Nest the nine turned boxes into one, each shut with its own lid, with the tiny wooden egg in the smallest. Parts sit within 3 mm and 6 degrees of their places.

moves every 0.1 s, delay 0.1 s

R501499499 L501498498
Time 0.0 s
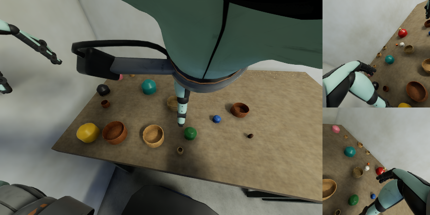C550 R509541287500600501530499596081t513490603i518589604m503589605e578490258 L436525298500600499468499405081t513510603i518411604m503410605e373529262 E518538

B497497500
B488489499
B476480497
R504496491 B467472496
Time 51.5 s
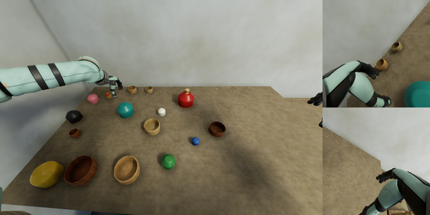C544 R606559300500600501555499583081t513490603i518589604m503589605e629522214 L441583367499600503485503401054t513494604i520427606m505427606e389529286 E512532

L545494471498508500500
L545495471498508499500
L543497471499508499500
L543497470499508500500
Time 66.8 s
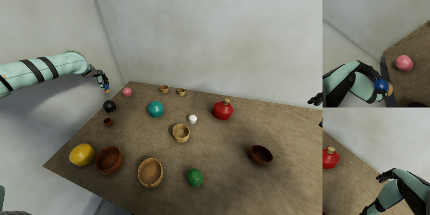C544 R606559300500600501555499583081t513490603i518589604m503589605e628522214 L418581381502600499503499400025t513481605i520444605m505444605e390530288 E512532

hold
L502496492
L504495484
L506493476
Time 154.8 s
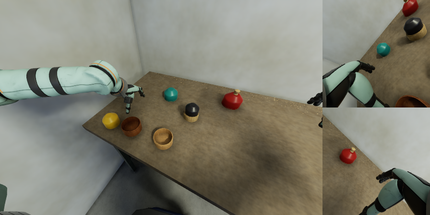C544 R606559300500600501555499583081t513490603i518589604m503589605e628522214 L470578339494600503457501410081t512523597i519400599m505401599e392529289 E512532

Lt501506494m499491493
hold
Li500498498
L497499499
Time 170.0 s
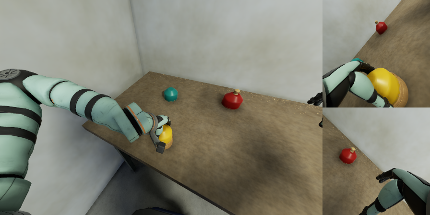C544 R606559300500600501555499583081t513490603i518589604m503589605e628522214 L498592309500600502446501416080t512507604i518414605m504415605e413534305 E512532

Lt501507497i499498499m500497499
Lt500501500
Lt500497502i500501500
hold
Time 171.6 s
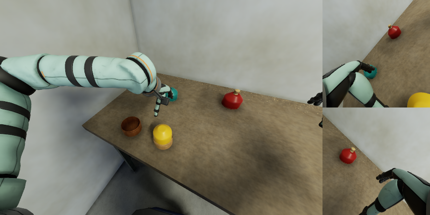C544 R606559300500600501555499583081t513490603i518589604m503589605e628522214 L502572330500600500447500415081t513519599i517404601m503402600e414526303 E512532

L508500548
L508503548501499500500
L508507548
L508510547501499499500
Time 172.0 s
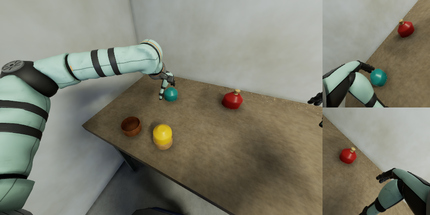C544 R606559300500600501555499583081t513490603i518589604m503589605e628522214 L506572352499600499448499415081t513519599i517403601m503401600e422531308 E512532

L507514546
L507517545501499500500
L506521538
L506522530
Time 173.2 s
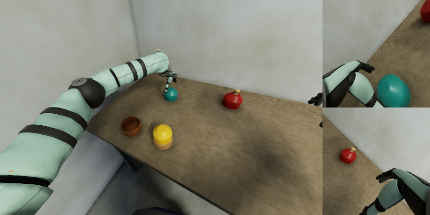C544 R605559300500600501555499583081t513490603i518589604m503589605e628522213 L511587383499600499449499414081t513519599i517403601m503401600e444545313 E512532

L498520499t500498501i500501500m500503502e503509500
L498523498i500499499m500501500
L498519498t500500501i501495497m500502501
L499513498
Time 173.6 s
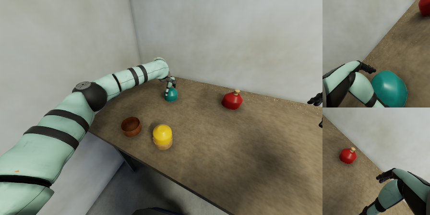C544 R605559300500600501555499583081t513490603i518589604m503589605e628522213 L511596383499600499449499414081t513516600i517410604m503404602e444549313 E512532

L499506499t500499500
hold
Li500496497
Lt500497502i500504502m500502502
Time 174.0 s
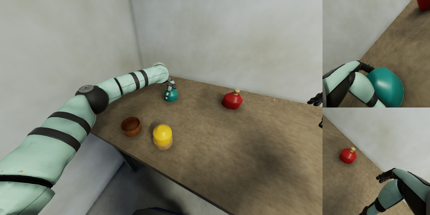C544 R605559300500600501555499583081t513490603i518589604m503589605e628522213 L511601383499600499449499414081t513515601i518409603m503405602e444551313 E512532

Li500507502m500504503
Lt500496503m500505503
Lt500498501i500498500m500506502
Lm500506500
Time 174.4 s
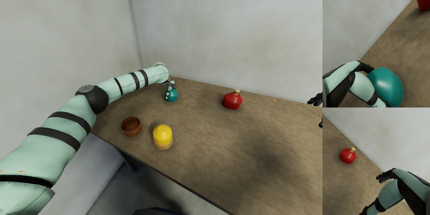C544 R606559300500600501555499583081t513490603i518589604m503589605e628522213 L511600383499600499449499414081t513515602i518414605m503409605e444551313 E512532

Lt500498501m500505500
Li500498499m500505500
Lm500505500
Lm500505500
Lt500498501m499500500
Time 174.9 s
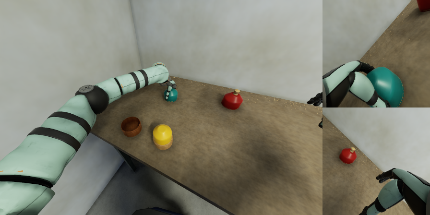C544 R606559300500600501555499583081t513490603i518589604m503589605e628522214 L511600383499600499449499414081t513513602i518409603m504417605e444551313 E512532

Lt500489503i500504501m500502500
Lt500480505i499510503m500505501
Lt500475504i499514503m501509500
Lt500479503m501511500
Lt500478503i500513503m501513499
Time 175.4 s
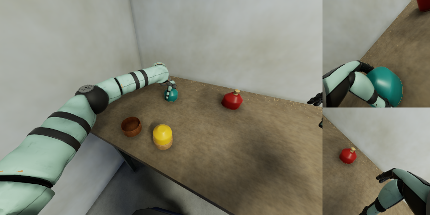C544 R606559300500600502555499583081t513490603i518589604m503589605e628522214 L511600383499600499449499414080t513507604i518413604m503416605e445551313 E512532

Lm500514500
hold
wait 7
L499492498
L499485498
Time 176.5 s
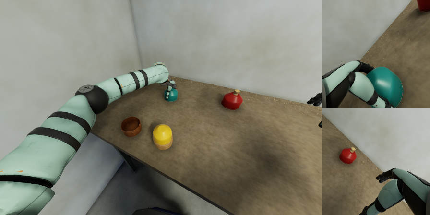C544 R606559300500600501555499583081t513490603i518589604m503589605e628522214 L511600383499600499449499414080t513507604i518414605m503417605e444551313 E512532

L499481499
L499482499
L499488498
hold
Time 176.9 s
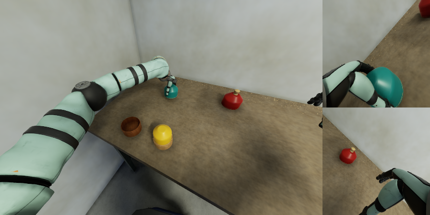C544 R605559300500600501555499583081t513490603i518589604m503589605e628522213 L511593383499600499449499414080t513507604i518414605m503417605e444548313 E512532

Lt499479503i499512503m501512500
L499499499
hold
hold
hold
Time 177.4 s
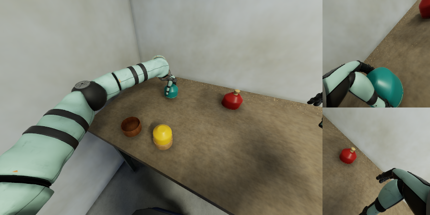C544 R605559300500600501555499583081t513490603i518589604m503589605e628522213 L512593383499600499449499414081t512508604i518413605m503417606e444548313 E512532

L499498498
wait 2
L497496491
L496493483
L495488474500501499500
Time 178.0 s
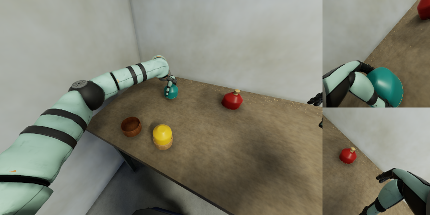C544 R605559300500600501555499583081t513490603i518589604m503589605e628522213 L511592381499600499449499414081t512508604i518413605m503417606e442547313 E512532

L493484465
L490481457e470482495
L489480452500501499500e470480493
L490480451
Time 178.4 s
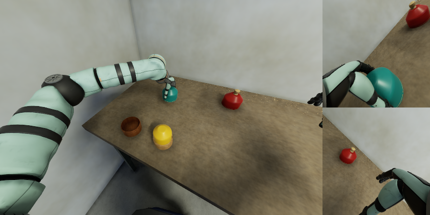C544 R605559300500600501555499583081t513490603i518589604m503589605e628522213 L508585365500600501449501414081t512508604i518413605m503417606e430541311 E512532

L491480452
L491479452498501499500t501479503i498512503m502512500
L490479452
L490481451499501500500
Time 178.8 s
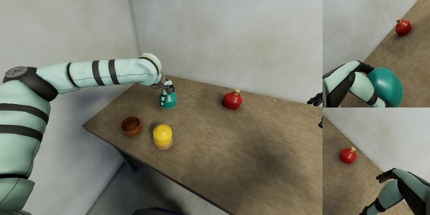C544 R606559300500600501555499583081t513490603i518589604m503589605e628522214 L505577344502600501447502415081t512508604i518412605m503417606e419533307 E512532

L490484450499501500500
L491487450499501499500
L492490451
L492496456
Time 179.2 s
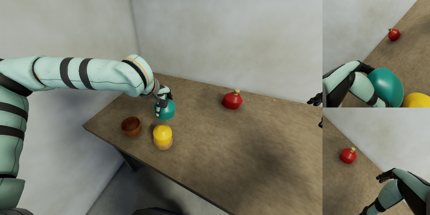C544 R606559300500600501555499583081t513490603i518589604m503589605e628522214 L501571322504600501447503416080t512508604i517414605m504418606e412526302 E512532

L492502464499501500500
L495508476
L498511487
L499507495
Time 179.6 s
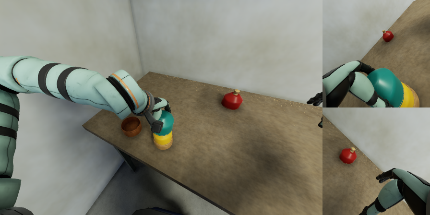C544 R606559301500600501555499583081t513490603i518589604m503589605e628522214 L498574309504600501446503416080t512508604i517414605m504418606e410523300 E512532

L499502498
hold
hold
L499502499500500495500
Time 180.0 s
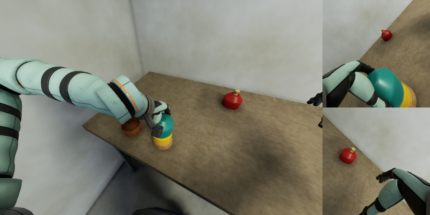C544 R606559301500600501555499583081t513490603i518589604m503589605e628522214 L498575308504600500446502416080t512508604i517414605m504418606e410524301 E512532

L498507500500500491500
L497512501500500494500
L498515500
L500519500
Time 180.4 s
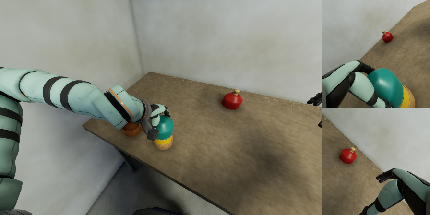C544 R606559301500600501555499583081t513490603i518589604m503589605e629522214 L498580309512599500446507416080t512508604i517414605m504418606e406529300 E512532

L500521500
L499516499
L499510498501500499500
L499505498
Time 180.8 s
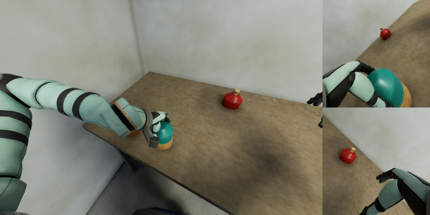C544 R606559301500600501555499583081t513490603i518589604m503589605e628522214 L498588309512599500446507416080t512508604i517414605m504418606e407535302 E512532

hold
hold
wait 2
Lt500480503i500511502m500511500
L500498500
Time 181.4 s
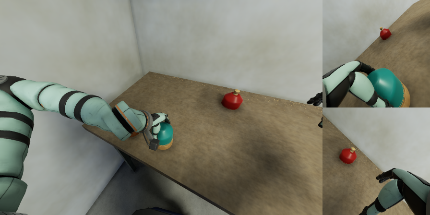C544 R606559301500600501555499583081t513490603i518589604m503589605e628522214 L498589309513599501446508416080t512508604i517414605m504418606e407536303 E512532

hold
hold
hold
L499501500t501470503i499515503m500515499
L499502500t501468503i499516503
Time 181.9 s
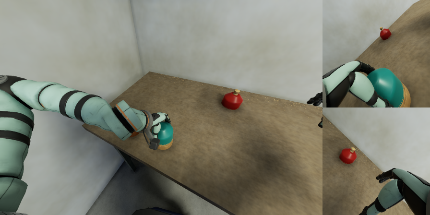C544 R606559301500600501555499583081t513490603i518589604m503589605e628522214 L498589309513599501446508416079t512508604i518415605m504418606e407536303 E512532

L499502500i499517502m500516499
L499502499i500518503
L499504499
L499506499
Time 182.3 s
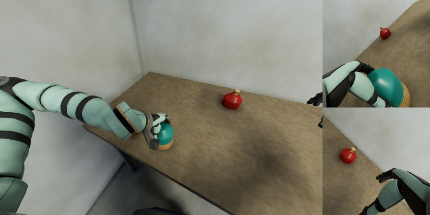C544 R606559301500600501555499583081t513490603i518589604m503589605e628522214 L498590310512599501446507416079t513507604i518415605m503418606e407537303 E512532

L499507499
L499509499t501465502i499520503m501513499
L499510499
L499511499
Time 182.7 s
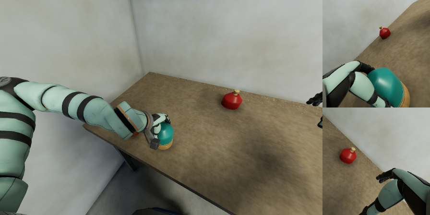C544 R606559301500600502555499583081t513490603i518589604m503589605e628522215 L498591310512599500446507416079t513507604i518414605m503417606e407537304 E512532

hold
hold
hold
L500502500
L500498500t501474503i499515503m500510500
